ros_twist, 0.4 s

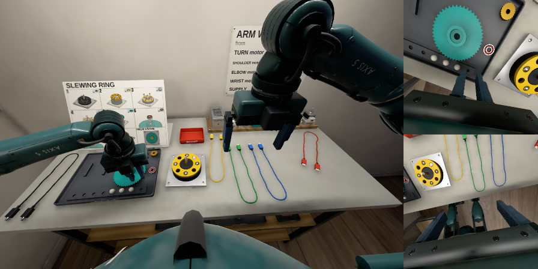R 327 -133 255, 0 0 -100, 0 -100 0, 110. L 376 196 74, 0 0 -100, 23 -97 0, 22. Base. Camera 113 -5 480, 75 -4 -66, -6 -100 0

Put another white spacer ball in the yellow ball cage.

right_twist: {linear: {x: 0.000, y: 0.000, z: 0.000}, angular: {x: 0.00, y: 0.00, z: 0.00}}
right_gripper: {position: 0.110}
left_twist: {linear: {x: -0.031, y: 0.065, z: -0.043}, angular: {x: -0.01, y: 0.00, z: -0.43}}
left_gripper: {position: 0.022}
cmd_vel: {linear: {x: 0.000, y: 0.000}, angular: {z: 0.000}}
